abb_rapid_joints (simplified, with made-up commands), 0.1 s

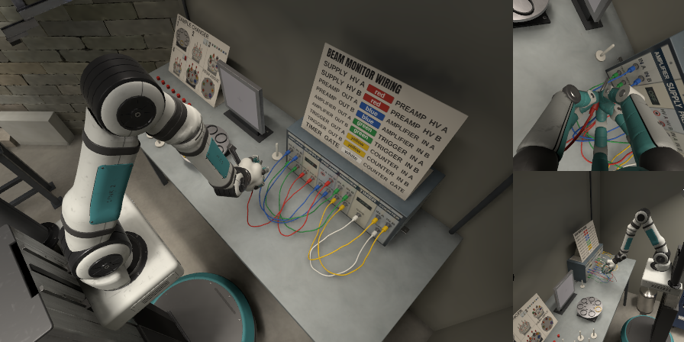R joints 5 28 139 -41 -34 114, 546 50 192, 63 31 -71, 30 -94 -15, 6, tips 0 -10 143, 10 -3 143, 5 7 142, -5 15 145, -12 -8 145. Torso joints 844. Base. Camera 186 -435 1064, 34 46 -82, 74 -67 -7
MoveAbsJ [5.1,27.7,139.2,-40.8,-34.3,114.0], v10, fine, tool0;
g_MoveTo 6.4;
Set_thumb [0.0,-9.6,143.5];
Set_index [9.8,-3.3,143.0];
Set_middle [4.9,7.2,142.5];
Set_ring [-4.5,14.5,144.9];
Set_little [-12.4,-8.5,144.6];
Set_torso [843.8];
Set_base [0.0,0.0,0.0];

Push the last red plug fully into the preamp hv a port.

MoveAbsJ [8.3,28.1,136.5,-35.9,-31.6,114.7], v300, fine, tool0;
g_MoveTo 0.0;
Set_thumb [0.0,-5.0,140.7];
Set_index [2.2,-0.4,138.7];
Set_middle [1.2,1.7,138.6];
Set_ring [-1.4,1.8,137.9];
Set_little [-2.9,-0.7,138.5];
Set_base [0.2,0.0,0.0];
